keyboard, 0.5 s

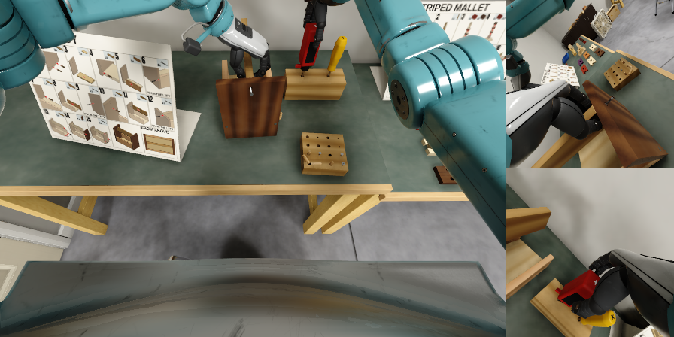R 163 359 604, 0 100 0, -12 0 99, 71, tips 15 8 124, 21 101 125, 4 88 125. L -6 374 449, -1 100 9, -100 0 -7, 11, tips 16 -31 124, 22 -57 125, 5 -58 124. Base. Head 0 62. Camera 1365, 0 88 47, 100 0 0

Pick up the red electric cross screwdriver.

R> f21 x9 thumb 0 -1 0 index 0 -5 0 middle 0 -2 0 L> x11
